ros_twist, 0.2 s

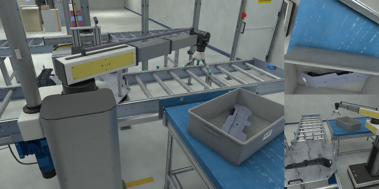R 420 -804 331, 2 6 -100, -6 -100 -6, 142, tips 0 -109 127, 95 55 129, -95 55 129. Camera -822 -36 890, 85 -24 -47, -28 -96 0

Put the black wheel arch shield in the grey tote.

twist: {linear: {x: 0.302, y: 0.265, z: 0.000}, angular: {x: -0.03, y: -0.06, z: 0.96}}
gripper: {position: 0.142}
thumb: {thumb_x: 0.000, thumb_y: 0.000, thumb_z: 0.000}
index: {index_x: 0.000, index_y: 0.000, index_z: 0.000}
middle: {middle_x: 0.000, middle_y: 0.000, middle_z: 0.000}
